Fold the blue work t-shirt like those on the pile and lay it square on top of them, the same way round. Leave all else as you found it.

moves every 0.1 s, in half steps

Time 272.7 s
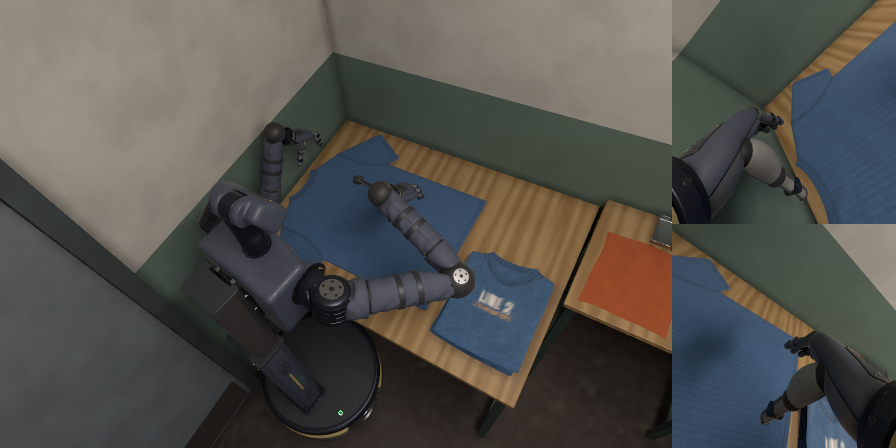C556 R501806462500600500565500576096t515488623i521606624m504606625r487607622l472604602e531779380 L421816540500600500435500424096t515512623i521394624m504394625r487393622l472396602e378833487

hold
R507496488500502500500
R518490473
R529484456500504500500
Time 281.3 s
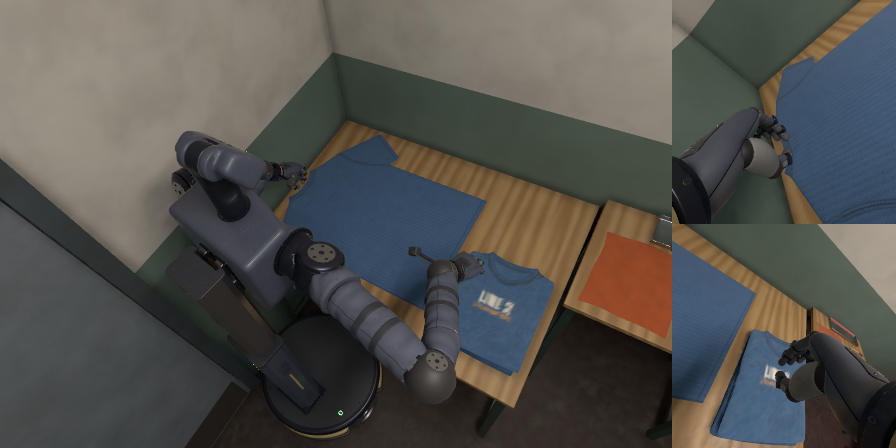C556 R536801393501600500570500571017t517542620i520569625m504580624r488592622l472592608e505719304 L410820506501600500445500416019t517459620i521430624m504420624r488408622l473407607e344804434

Rt498464505i501518501m500507501r500495500l500496501 Lt498536505i500483501m500493501r500505500l500504502
Rt498465503i501521500m500512500r500503500l500504499 Lt499534503i500480501m500488501r500497500l500497500
Rm500511500
hold
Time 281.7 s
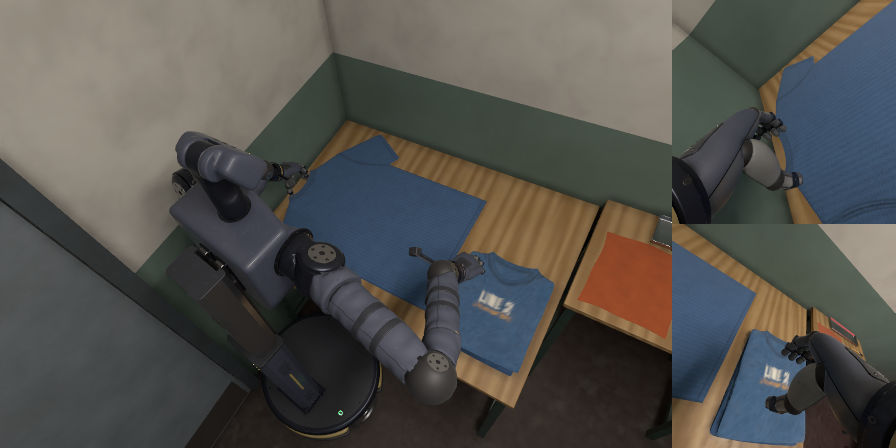C556 R537801393500600500570500571072t515504625i521591625m504590625r488591622l472593608e505719304 L410820506501600500445501416072t515496625i521409626m504409626r488409622l472407608e344804434

Lt500503500
R500500500 L500500500
L502500500 B500500501
R500500502 L504500499 B500500503
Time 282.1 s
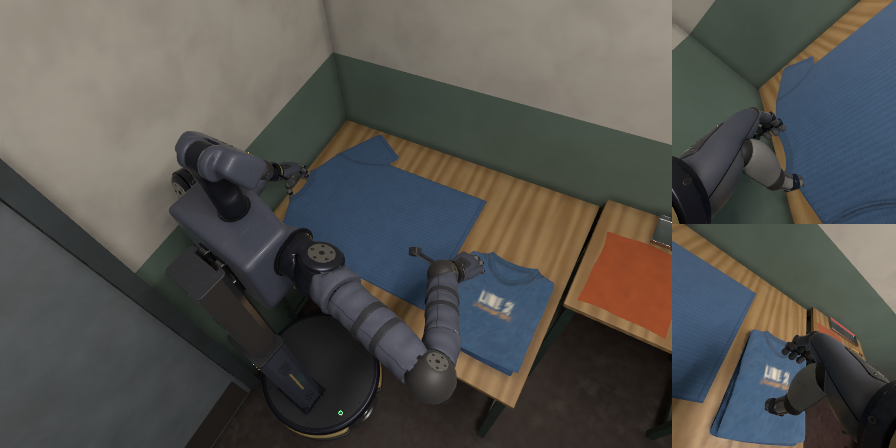C556 R537801393501600500570500571074t515502624i521592625m504591625r488591622l472593608e505719304 L410820506501600500445501416075t515498625i521409626m504409626r488408622l472406607e344804434

R499500504 L504500501 B500500505
R500500508500498500500 L504500501500502500500 B499500506
R500500508 L506500501 B499500508
R499500506500498500500 L510500500500502500500 B499500509
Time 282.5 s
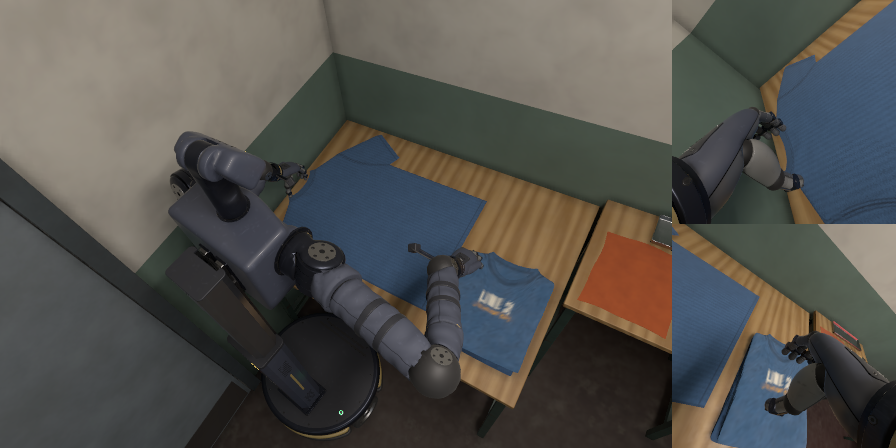C556 R536801397500600500568500573074t515502624i521592625m504591625r488591622l472593608e507719306 L409820506500600500446501416075t515498625i521409626m504409626r488408622l472406607e344804434

R499498506 L514500499500504500500 B499500511
R499500506 L516500500500504500500 B499500512
R500500508500498500500 L519500502500504500500 B499500514
R500500508 L521500501500504500500 B499500515
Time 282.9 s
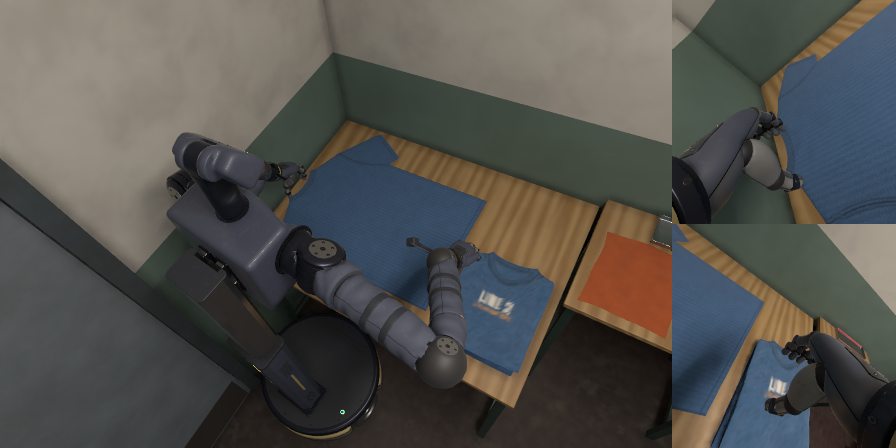C556 R536801403500600500564500577074t515502624i521592625m504591625r488591622l472593608e511720311 L408820506500600500447500415075t515498625i521409626m504409626r488408622l472406607e344804433

R499498506 L522500499500506500500 B498500516
R499498504 L524500498500506500500 B498500517
R497500505500498500500 L527500500500506500500 B498500518
R497500507 L531500499500506500500 B498500520
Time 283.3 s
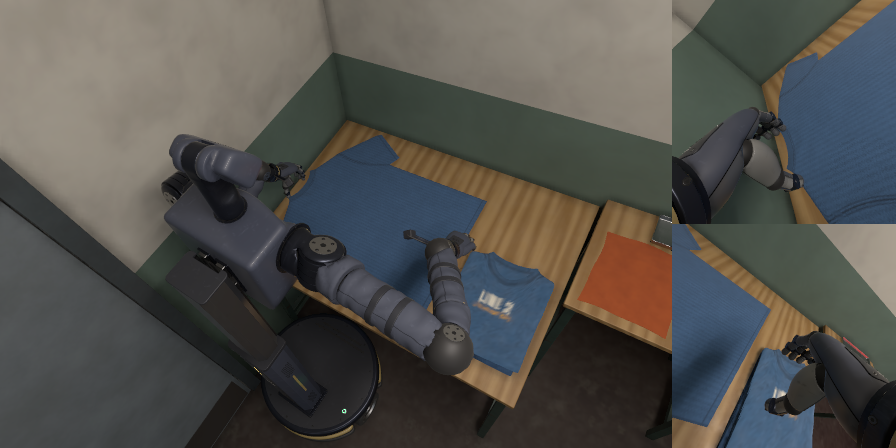C556 R534801411500600500559500580074t515502624i521592625m504591625r488591622l472593608e515720317 L407820506500600500447500415075t515498625i521409626m504409626r488408622l472406607e344805433

R499500506 L533500500500508498500 B498500521
R499500506 L533500500500508498500 B498500521
L535500500500508500500 B498500522
R499500502500498500500 L537500499500508500500 B498500523
